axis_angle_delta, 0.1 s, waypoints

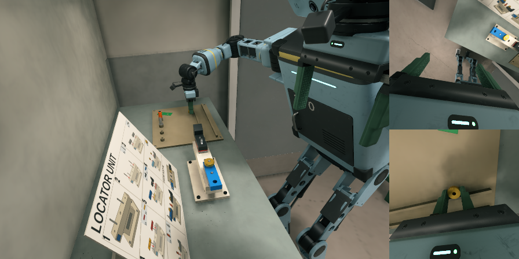R 373 -531 879, -1 0 -100, -23 -97 0, 28. L 432 292 1239, 0 0 -100, 0 -100 0, 110. Base. Camera 721 501 1407, -28 -81 -51, -93 36 -5

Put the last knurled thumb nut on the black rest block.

right position: 0.2 0.6 2.2; rotation: -0.47 -0.75 -0.46 0.3; gripper: 0.1
left position: 0.0 0.0 0.0; rotation: 0.30 -0.94 0.13 0.3
base: 0.0 0.0 0.0
